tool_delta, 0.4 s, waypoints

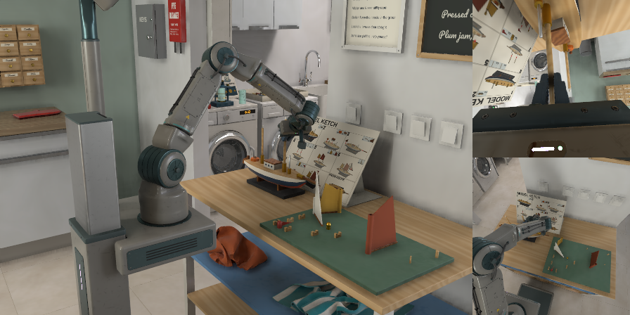R 189 446 1791, -23 58 78, -96 -1 -27, 9. Camera 671, 0 28 96, 100 0 0

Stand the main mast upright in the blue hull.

R501500501500501500517
